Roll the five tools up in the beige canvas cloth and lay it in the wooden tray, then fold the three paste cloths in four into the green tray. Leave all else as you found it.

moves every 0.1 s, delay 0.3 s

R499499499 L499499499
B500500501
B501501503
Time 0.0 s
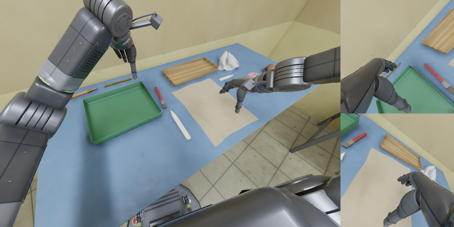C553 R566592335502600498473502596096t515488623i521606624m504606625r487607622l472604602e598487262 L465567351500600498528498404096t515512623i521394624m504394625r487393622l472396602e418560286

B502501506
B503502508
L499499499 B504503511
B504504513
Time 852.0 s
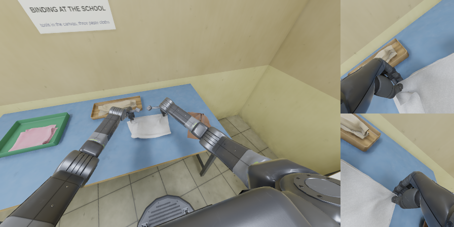C546 R487657395501600504486496599000t515539625i521553626m504552627r488547621l473549610e544607307 L431660385509599511521509403013t515468624i522441625m504438626r487437622l471435610e423601279

Ll500499500
Li500501500
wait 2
L500495498
L499490498501500500500
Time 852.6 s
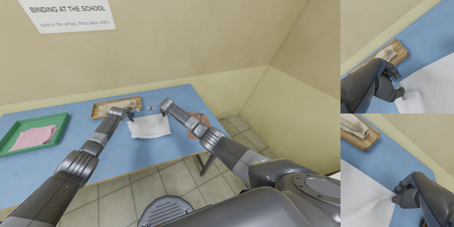C546 R487657395501600504486496599000t515539625i521553626m504552627r488547621l473549610e544607307 L431660385509599511521509403025t515473625i521434625m504434625r487433622l472431609e423601279

L497485497502500501500
L496482496503500501500
L496481493
L496483490502500500500
L496485487502500500500
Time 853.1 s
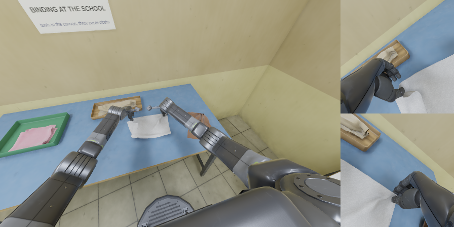C546 R487657394501600504486496599000t515539625i521553626m504552627r488547621l473549610e544607307 L430656384508599512521510403024t515473625i521434625m504434625r487433622l472431609e420602277

L495487486502500500500
L496489486502500500500e486505488
L497490488e487503490
L498492490501500500500
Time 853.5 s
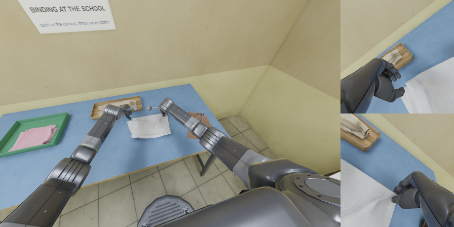C546 R487657395501600504486496599000t515539625i521553626m504552627r488547621l473549610e544607307 L429651382508599515521513403024t515473625i521434625m504434625r487433622l472431609e416604273

L499494494
hold
L501498498
hold
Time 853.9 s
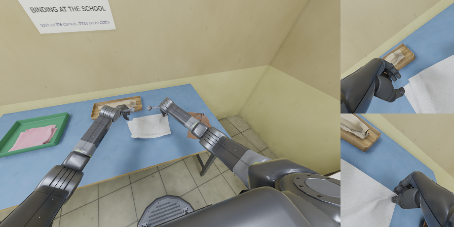C546 R487657395501600504486496599000t515539625i521553626m504552627r488547621l473549610e544607307 L428647377507598517521515403024t515473625i521434625m504434625r487433622l472431609e410606268

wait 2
R501492498501500500500 L500497498501500499500t500505500i500494500m500494500r500494500l500494500
R502484497502499501500 L499495497501501498500
R503475496504498502500 L498493496502501496500t500505500
R502470496504497503500e516499501 L497492496503501495500
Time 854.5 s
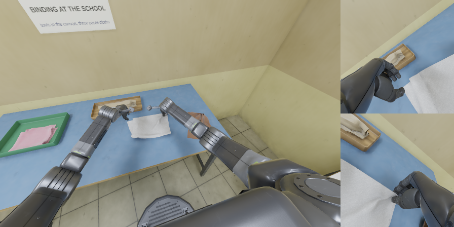C546 R487657395501600504486496599000t515539625i521553626m504552627r488547621l473549610e544607307 L428646376507598517521515403025t515473625i521434625m504433625r487433622l472431609e410607268

R501467496505497503500e515498502 L497492495503501495500
R500466496505497503500e513497502 L496491496503501495500
R501468495505498502500e512498501 L496491496503501495500
R501467496505497503500 L497491495503501494500
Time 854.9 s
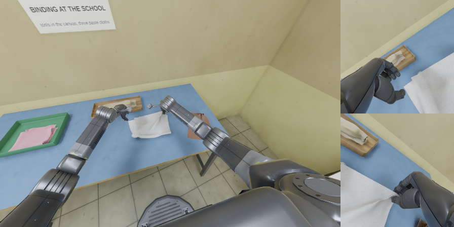C546 R487647394498600509484491598000t515539625i521553626m504552627r488547621l473549610e550607307 L427644375513597520521517404036t515479625i521428625m504428625r487427622l472425609e407607265

R502467496505497503500 L498492494503502494500
R501467496505496503500 L497492494502502495500
R500468494505495502500 L497492495502501495500
R499468493504494502500 L497491496503501494500
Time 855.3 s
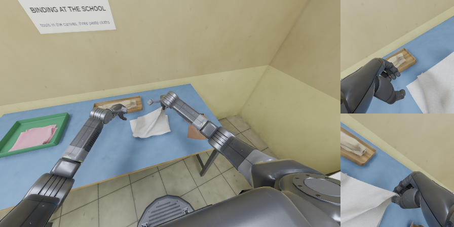C546 R487636393494599515481484597000t515539625i521553626m504552627r488547621l473549610e554607307 L426642374519595523520519404036t515479625i521428625m504428625r487427622l472425609e405608263

R499468492504494503500 L496492496503501494500
R499468492504494503500 L496492495503502495500
R499467492505494503500 L498492495502502495500
R500466493505494502500 L498492494503502495500
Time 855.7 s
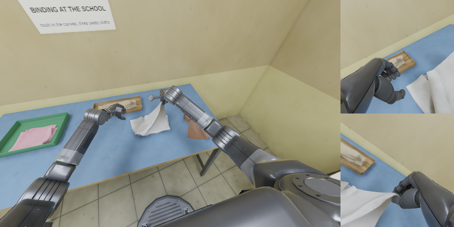C546 R487622391489597522475476594000t515539625i521553626m504552627r488547621l473549610e559605308 L425638373528592526520521404036t515479625i521428625m504428625r487427622l472425609e402608260

R500466493505493502500 L498491494503501494500
R500466493504493502500 L498491494503502494500
R500467493504494503500e509489506 L499491494503502495500
R499467493504494503500 L499492494502502495500
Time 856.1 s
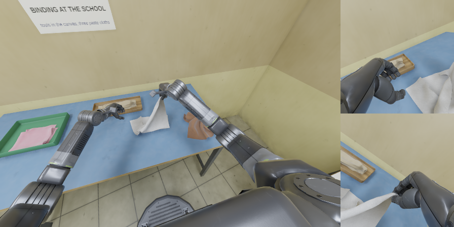C546 R486609388484595527468469590000t514539625i521553626m504552627r488547621l473549610e563603310 L424635371535589529519523405036t515479625i521428625m504428625r487427622l472425609e399609257

R499468493504494503500 L500493494502502495500
R498468493504494502500 L499491495503502494500
R497468494504494502500 L499491494503502494500
R497467494504494502500 L498491494503502494500
